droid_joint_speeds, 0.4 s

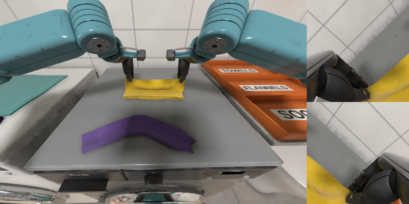R joints 127 32 -78 106 59 -91 72, 654 -110 72, 20 0 -98, 98 -2 20, 0, tips 15 35 125, 21 51 126, 5 49 126. L joints 128 30 -80 104 60 -88 71, 659 94 71, 21 0 -98, -98 2 -21, 0, tips 17 -37 125, 22 -52 126, 8 -51 125. Torso joints 55. Base. Head 0 40. Camera 283 0 259, 76 0 -65, 0 -100 0

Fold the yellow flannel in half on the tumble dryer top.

[-0.02, -0.01, -0.01, -0.04, -0.03, 0.03, -0.02, 1.00, 0.000, 0.000, 0.000, 0.000, 0.000, 0.000, 0.000, 0.000, 0.000, -0.02, -0.01, -0.01, -0.04, -0.02, 0.03, -0.02, 1.00, 0.000, 0.000, 0.000, 0.000, 0.000, 0.000, 0.000, 0.000, 0.000, 0.000, 0.000, 0.000, 0.000, 0.00, 0.00]
